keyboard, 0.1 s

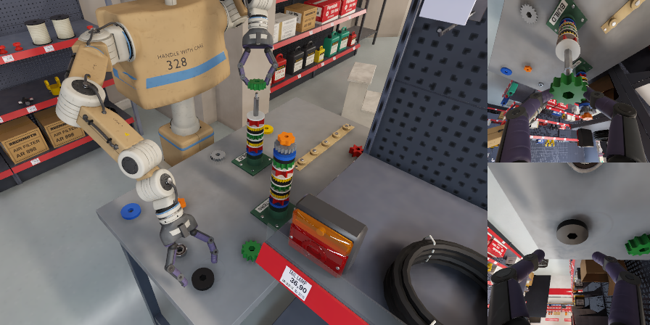R -106 698 416, 40 82 -41, 73 -1 68, 74, tips 0 -45 146, 0 45 147. L 44 425 894, 0 87 -50, 100 1 0, 42, tips 0 29 145, 0 -29 146. Base. Camera 754, 0 65 76, 100 -1 0

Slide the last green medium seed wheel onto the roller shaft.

L> f2 x15
